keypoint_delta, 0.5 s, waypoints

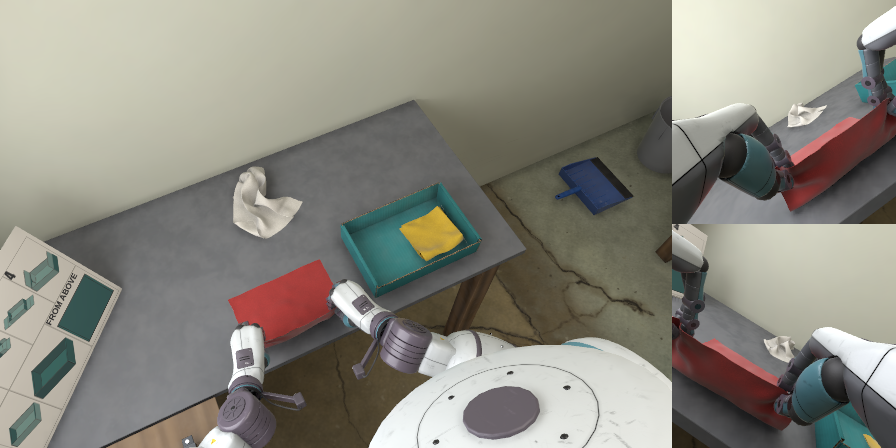R -39 1182 492, -29 91 31, -49 -41 77, 0, tips 21 48 153, 30 64 155, 6 62 155. L -218 1181 409, -4 90 43, 25 42 -87, 0, tips 21 -48 154, 30 -65 156, 6 -63 153. Base. Camera 2007, -3 85 52, 100 4 0

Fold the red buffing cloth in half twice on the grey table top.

R475478560519511448518520450t502510496i499491497m500497499 L472477556526511452526520454t501488496i499511496m500501499 B500500500
